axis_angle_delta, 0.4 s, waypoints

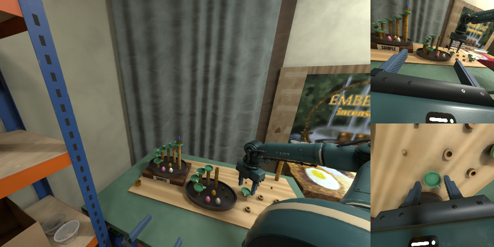R 291 -573 57, 0 -1 -100, -99 16 0, 54. L 344 -156 111, 33 -94 7, -94 -34 0, 110. Base. Head -38 18. Camera 103 -57 527, 75 -58 -31, -61 -79 0

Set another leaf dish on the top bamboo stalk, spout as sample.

right position: -0.1 0.0 -1.6
